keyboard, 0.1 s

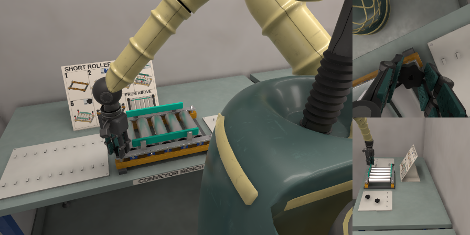R -214 560 630, -1 100 0, -90 -1 43, 36. Base. Camera 659, -1 56 83, 100 2 0

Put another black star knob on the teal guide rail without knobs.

> z12
